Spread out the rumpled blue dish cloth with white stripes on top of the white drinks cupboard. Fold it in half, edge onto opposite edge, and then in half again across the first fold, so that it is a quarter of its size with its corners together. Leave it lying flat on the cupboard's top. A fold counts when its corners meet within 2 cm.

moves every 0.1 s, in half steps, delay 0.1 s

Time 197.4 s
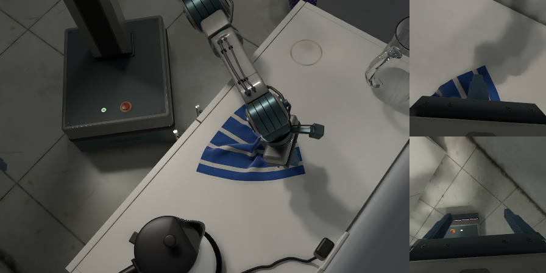C565 R326775358500600500401500489110e316749444 L531757349532594489467500406000e481720439

hold
L497500504500498500500
hold
hold
hold
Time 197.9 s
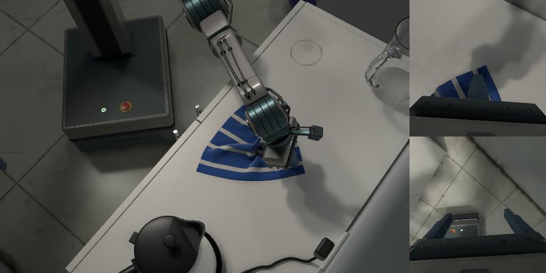C565 R326775358500600500401500489110e316749444 L531758350532594489468500405000e481721439

L490500476500516500500
L479500452500534500500
L467500425500552500500
L458500411500562500500
L448500405500566500500
L443500408500566500500
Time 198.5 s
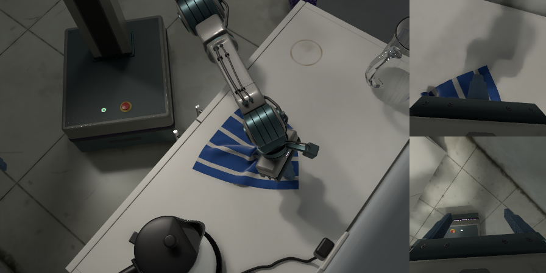C565 R326775358500600500401500489110e316749444 L527758339529594482446500416000e478716433

L437500413500564500500
L436500421500560500500
L444500437500550500500
L458496454498536501500
L474478475498522501500
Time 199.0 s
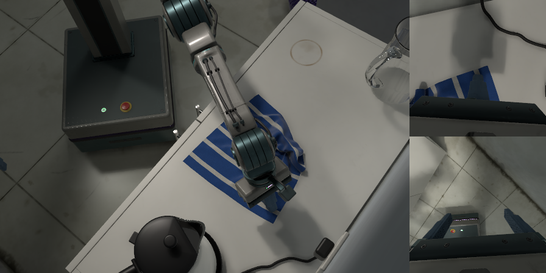C565 R325775358500600500401500489110e316749444 L515759321518594472415501448000e471705421

L489458492
L501436511
L512428532500500500500
L524440564503500501500
L539456592505500502500
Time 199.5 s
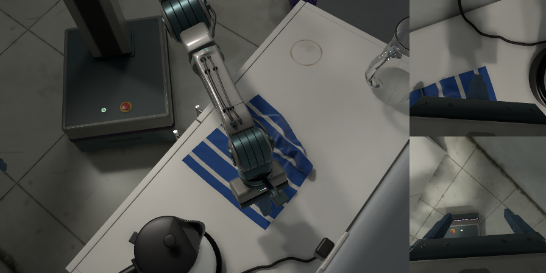C565 R326775358500600500401500489110e316749444 L513751320515594469410500456000e472705421

L550470614506500503500
L555474623506500503500
L555474627506500503500
L555474627506500503500
L552476622506500503500
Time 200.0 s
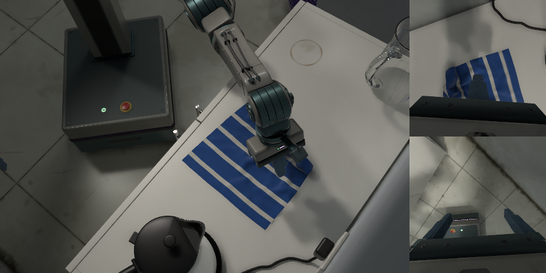C565 R326775358500600500401500489110e316749444 L523743341514595473410500456000e484716438

L550478614506500503500
L540482594
L530484570504500503500
L515490542
L506492520
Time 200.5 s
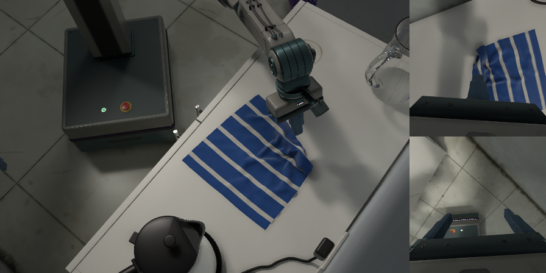C565 R326775358500600500401500489110e316749444 L533740363512596476410500456000e499719457

hold
hold
hold
hold
L484504517503498501500
L468512535503496501500
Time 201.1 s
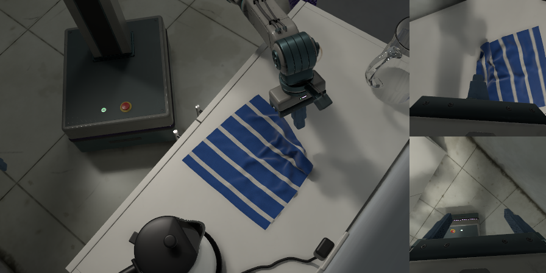C565 R326775358500600500401500489110e316749443 L534739365511597477410500456000e500718459

L445524556505492502500
L433528571506492503500
L422534579509490504500
L423534581509490504500
L432534569507492505500
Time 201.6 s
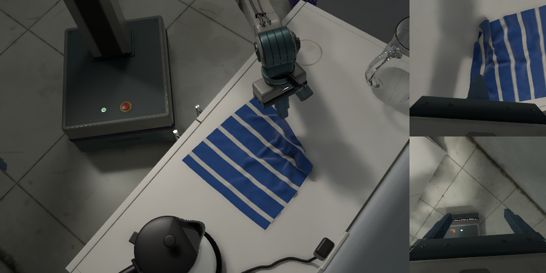C565 R326775358500600500401500489110e316749443 L522745378511598482413501451000e501726472

L447532555507494505500
L467532535505496504500
L480532522
L489534510
L494534505
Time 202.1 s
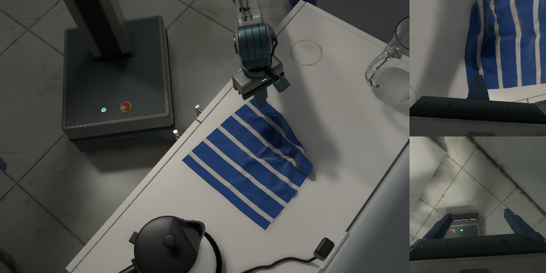C565 R326775358500600500401500489110e316749443 L513753387509599485415500448000e500729480

L497532504
L499530503
L498518501
hold
hold
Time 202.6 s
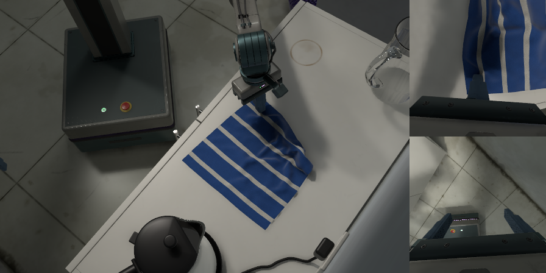C565 R326775358500600500401500489110e316749443 L513759387509599486415500448000e499731481

L498502501
hold
hold
L481502512500494500500
L463502524500488500500
L446502535500482500500
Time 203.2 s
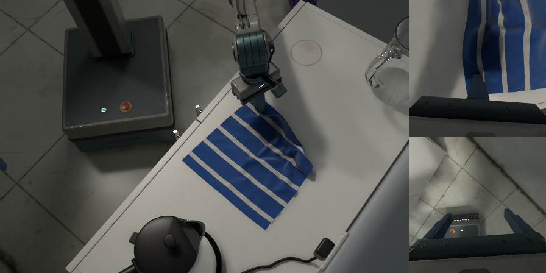C565 R326775358500600500401500489110e316749443 L512759388509599486415500447000e498731482

L441502538500480500500
L446502535500482500500
L453498531500484500500
L468486521
L481468512
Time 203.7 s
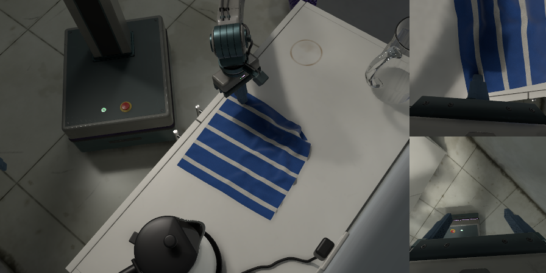C565 R326775358500600500401500489110e316749443 L501759395512598487423500436000e496735487

L498446501
L515432490
L543440471496502497500
L572458449493502495500
L595474432491504491500
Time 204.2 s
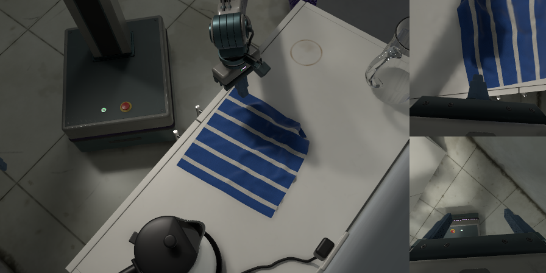C565 R326775358500600500401500489110e316749443 L504749392512598486423500436000e499732484

L609482423489506492500
L612484421488506490500
L612484421488506490500
L607486424488504490500
L601486429490504489500
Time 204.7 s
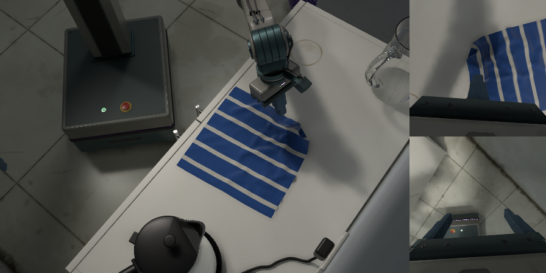C565 R326775358500600500401500489110e316749443 L527746376517596478421500439000e502725473

L582488441491504491500
L561490457
L535492477495502496500
hold
hold
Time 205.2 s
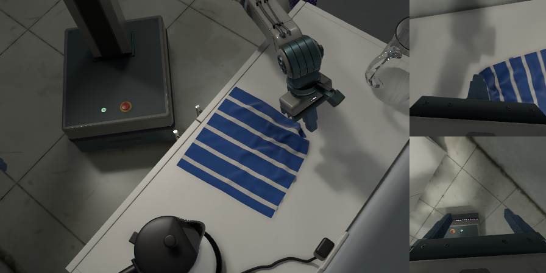C565 R326775358500600500401500489110e316749443 L541744366520594474420500441000e501719462

hold
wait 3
L496496500
hold
hold
hold
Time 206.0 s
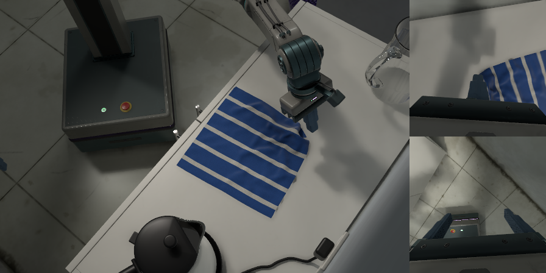C565 R326775358500600500401500489110e316749443 L541744365520594473420500441000e501720462

hold
L496508502499486498500
L496520500499472498500
L495530498500462500500
L495532498500460500500
L496530500500460500500
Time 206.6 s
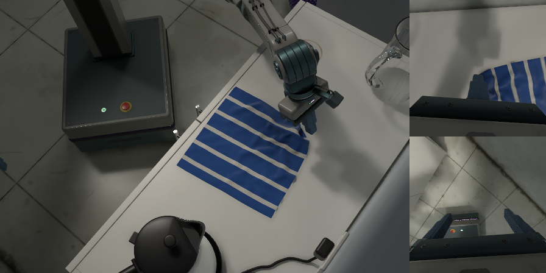C565 R326775358500600500401500489110e316749443 L541747365524594476427500431000e499721461

L494532501499458498500
L496532500499458498500
L494532501499458498500
L496530500500460500500
L494528501500462500500
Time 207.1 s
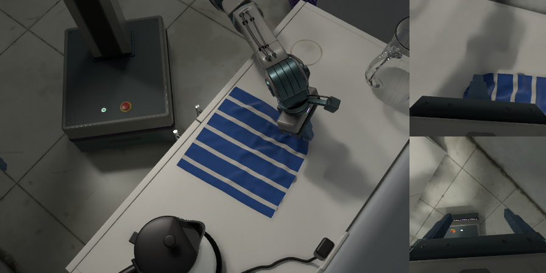C565 R326775358500600500401500489110e316749444 L540755365530594484452500413000e494724457

L496518500498474501500
hold
hold
L498502501500500500500
hold
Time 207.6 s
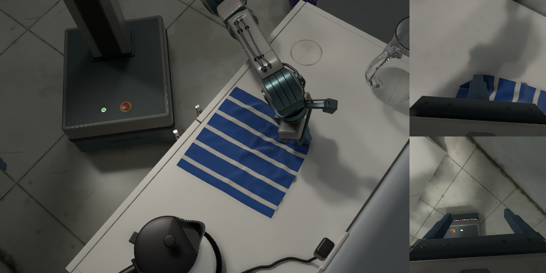C565 R326775358500600500401500489110e316749444 L540758365533594488468499405000e491725454

hold
L506502499500524500500
L516502496500548500500
L524502494500568500500
L526502493500572500500
L523502492500574500500
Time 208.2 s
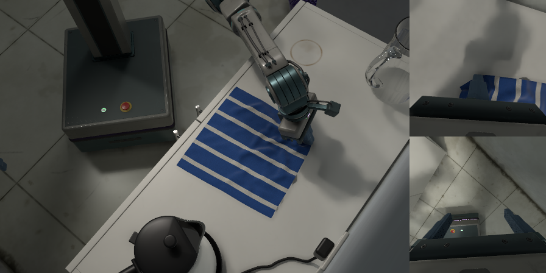C565 R325775358500600500401500489110e316749443 L542758364530594482449500414000e493724456

L520502490500574500500
L517502489500574500500
L515500490500572500500
L512496494499562498500
L509486495499550498500
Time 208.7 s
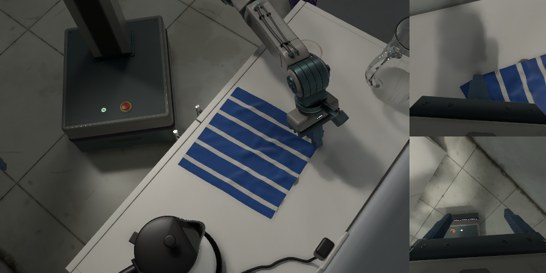C565 R325775358500600500401500489110e316749443 L546758361515594469410500456000e500719459

L505466497499530498500
L502446499
L498438501
L496444502500502500500
L498462501
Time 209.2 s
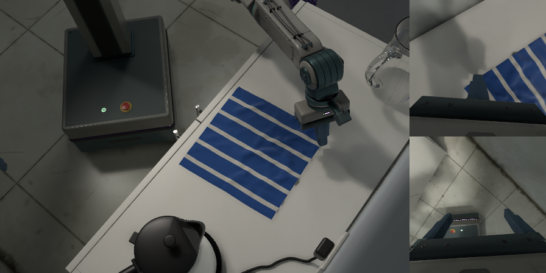C565 R326775358500600500401500489110e316749443 L548751360510594467404500472000e502716459

hold
hold
hold
L497496504
hold
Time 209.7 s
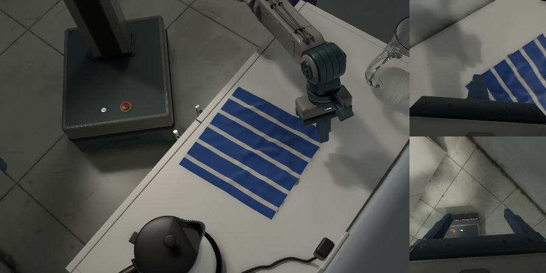C565 R326775358500600500401500489110e316749443 L548748360510594467404500472000e503715458

L485496501500498500530
L465496498499492498500
L436496495499486498500
L409496491499478498500
L390496488498474496500
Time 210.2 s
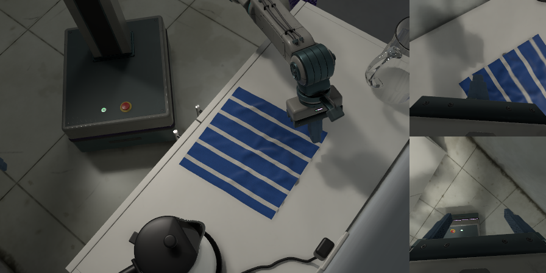C565 R326775358500600500401500489110e316749443 L539748359513594467406501466010e500720459

L378496487496472497500
L375496486496472497500
L374496487496472497500
L374498487498470496500
L372498488498470496500
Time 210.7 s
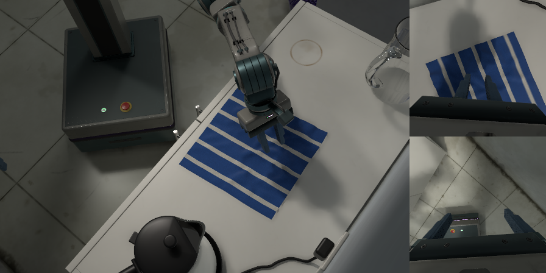C565 R326775358500600500401500489110e316749443 L516748357521593468414502449030e488729457

L374496487499470498500
L375496489499470498500
L375496489496470497500
L372496488496470497500
L376496488498472496500
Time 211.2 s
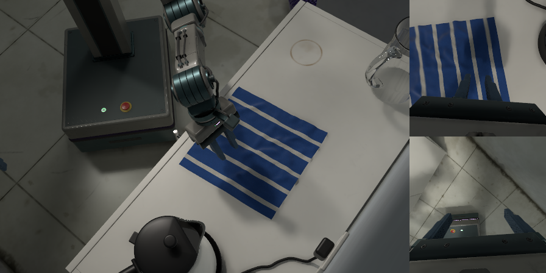C565 R326775358500600500401500489110e316749443 L490748354529592472428502431030e466738450

L384496489498474496500
L401498491498478496500
L422498493499482498500
L449498497499488498500
L475498500
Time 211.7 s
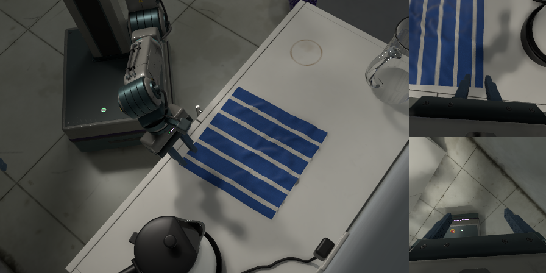C565 R325775358500600500401500489110e316749444 L468748351536591477441503420030e441741444

hold
L498498501
hold
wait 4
L502498504
hold
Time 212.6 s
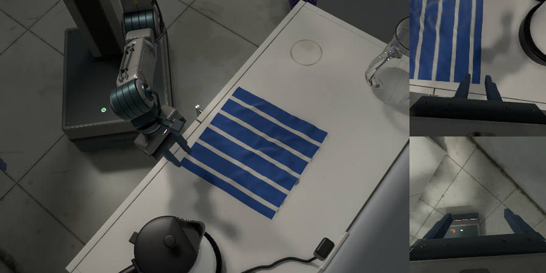C565 R325775358500600500401500489110e316749444 L466748351536590477442503419030e437741443

hold
hold
L499508503
L497520504
L497528504
L496530502499502503500
